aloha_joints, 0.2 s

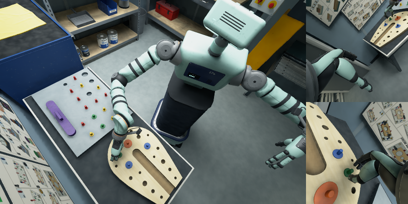R joints 50 48 -25 96 64 -90 63, 625 -259 63, 0 0 -100, 100 1 0, 28, tips 13 19 104, 18 60 105, 3 60 105. L joints 50 79 8 119 130 -118 61, 459 306 322, 0 0 -100, -91 42 0, 81, tips 13 10 103, 18 -89 104, 3 -90 105. Torso joints 156. Base. Camera 743 -134 794, -54 -8 -84, -34 93 13
[0.874, 1.383, 0.144, 2.083, 2.275, -2.057, 1.069, 1.00, 0.013, 0.010, 0.103, 0.018, -0.089, 0.104, 0.003, -0.090, 0.105, 0.874, 0.845, -0.444, 1.674, 1.116, -1.569, 1.093, 0.35, 0.013, 0.019, 0.104, 0.018, 0.060, 0.105, 0.003, 0.060, 0.105, 0.156, 0.000, 0.000, 0.000]

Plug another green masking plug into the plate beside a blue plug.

[0.874, 1.384, 0.144, 2.084, 2.275, -2.056, 1.070, 1.00, 0.013, 0.010, 0.103, 0.018, -0.089, 0.104, 0.003, -0.090, 0.105, 0.880, 0.885, -0.418, 1.709, 1.175, -1.617, 1.116, 0.35, 0.013, 0.019, 0.104, 0.018, 0.060, 0.105, 0.003, 0.060, 0.105, 0.156, 0.000, 0.000, 0.000]
